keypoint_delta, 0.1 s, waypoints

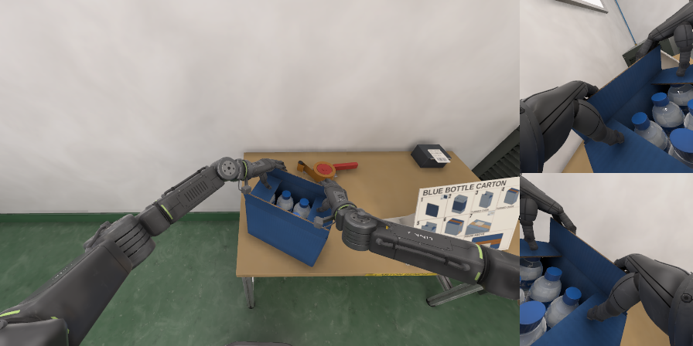R 190 540 397, -19 86 47, 12 -46 88, 67, tips 13 0 105, 17 80 106, 3 80 106, -11 81 102, -23 80 89. L 56 540 472, 49 87 8, -70 45 -55, 62, tips 13 -5 106, 18 -80 105, 3 -79 105, -11 -75 102, -23 -75 92. Base. Head 1 47. Camera 794, 0 73 68, 100 0 0

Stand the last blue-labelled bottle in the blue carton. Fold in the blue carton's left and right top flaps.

R465500501522504412509553442t499493499i501498501m500500500r500500500l500502500 L517500470418504475445550478t500505499i500500501m500500499r501499500l499498499 B500500500 E499500
